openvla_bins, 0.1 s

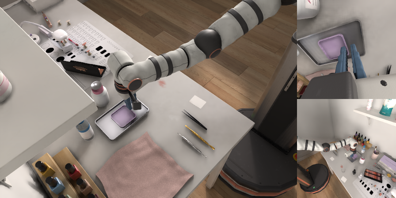R -66 22 855, 6 58 81, 73 -58 36, 12. Camera 1477, -7 -59 -81

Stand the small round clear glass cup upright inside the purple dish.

132 112 132 132 128 133 138
